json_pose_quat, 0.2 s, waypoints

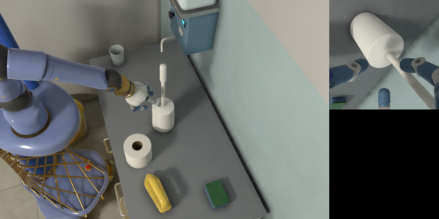R 482 256 212, 31 45 -83, 47 69 55, 49, tips 0 -33 146, 28 16 146, -28 16 147. Camera 832 -326 1161, -25 50 -83, 89 45 0
{"arm": {"position": [0.482, 0.256, 0.212], "rotation": [0.085, 0.284, 0.915, 0.274], "gripper": 0.049, "thumb": [0.000, -0.033, 0.146], "index": [0.028, 0.016, 0.146], "middle": [-0.028, 0.016, 0.147]}}

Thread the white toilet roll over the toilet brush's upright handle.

{"arm": {"position": [0.460, 0.166, 0.192], "rotation": [0.081, 0.283, 0.917, 0.270], "gripper": 0.068, "thumb": [0.000, -0.045, 0.146], "index": [0.039, 0.022, 0.146], "middle": [-0.039, 0.022, 0.147]}}
